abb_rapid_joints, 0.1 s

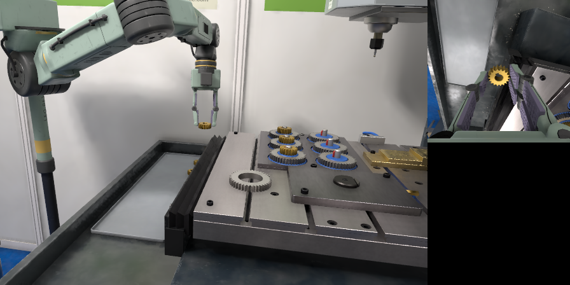R joints 26 112 -88 113 -72 94 -17, 608 196 886, 4 -18 -98, 97 24 0, 38. Torso joints 603. Base. Camera 775 -747 1111, -14 95 -29, 99 16 4
MoveAbsJ [26.2,111.6,-87.8,113.4,-72.5,93.8,-17.1], vmax, fine, tool0;
g_MoveTo 37.6;
Set_torso [603.5];
Set_base [0.0,0.0,0.0];

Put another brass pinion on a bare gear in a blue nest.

MoveAbsJ [30.7,111.1,-85.7,109.4,-74.7,95.9,-34.0], vmax, fine, tool0;
g_MoveTo 25.8;
